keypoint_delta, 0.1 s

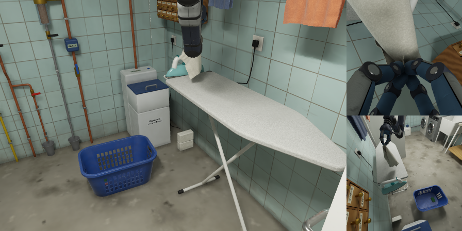R 140 228 1547, 11 66 74, 6 -75 66, 4, tips 0 -10 147, 10 0 147, -1 10 147, -3 0 144. Base. Camera 1466, -1 47 88, 100 2 0

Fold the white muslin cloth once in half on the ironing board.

R525500508508497502509503495t500515491i480500488m501481489r513500492 B500500500
